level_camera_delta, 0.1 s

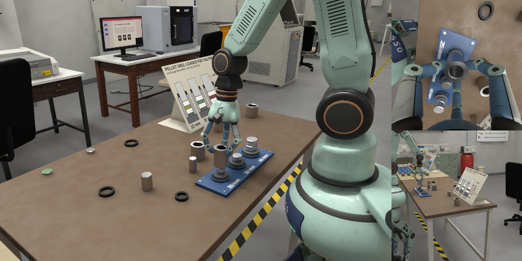R 77 401 802, -6 99 -9, -67 3 75, 39, tips 0 -30 145, 23 14 145, -22 13 145. Base. Camera 511, 0 39 92, 100 0 0

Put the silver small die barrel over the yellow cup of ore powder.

R501513500500500500485t500522490i477483486m523486487
